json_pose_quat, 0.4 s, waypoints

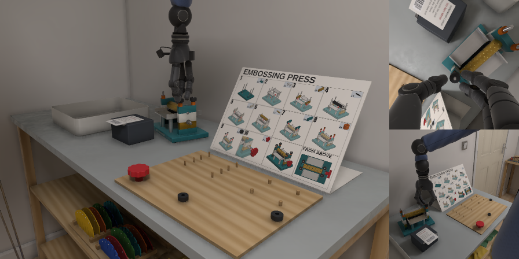R 759 -45 167, 0 0 -100, 84 54 0, 27, tips 0 -26 177, 15 25 179, -15 23 178. Base. Camera 108 -975 389, 58 76 -29, 79 -61 0
{"arm": {"position": [0.759, -0.045, 0.167], "rotation": [0.003, -0.480, -0.877, -0.001], "gripper": 0.027, "thumb": [0.000, -0.026, 0.177], "index": [0.015, 0.025, 0.179], "middle": [-0.015, 0.023, 0.178]}, "base": [0.000, 0.000, 0.000]}

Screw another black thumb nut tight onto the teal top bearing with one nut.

{"arm": {"position": [0.760, -0.045, 0.168], "rotation": [0.002, -0.092, -0.996, -0.001], "gripper": 0.025, "thumb": [0.000, -0.025, 0.177], "index": [0.015, 0.023, 0.178]}}
